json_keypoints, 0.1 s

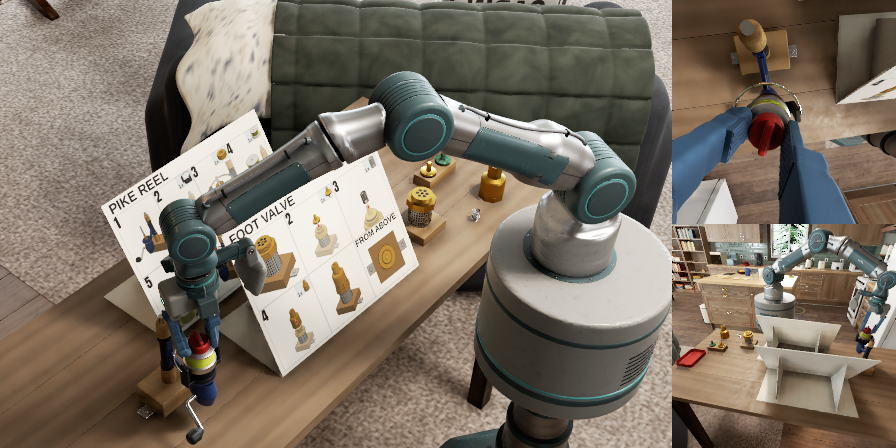R 328 625 205, -2 -7 -100, -30 -95 8, 35. Base. Camera -566 1268 1410, 52 -55 -66, -71 -71 3
{"arm": {"points": [330.6, 633.7, 324.6, 336.7, 650.7, 202.9, 320.0, 598.6, 207.1]}, "base": [0.0, 0.0, 0.000]}

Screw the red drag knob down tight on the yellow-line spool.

{"arm": {"points": [327.6, 636.2, 325.0, 338.5, 644.5, 203.6, 303.0, 614.9, 207.2]}}
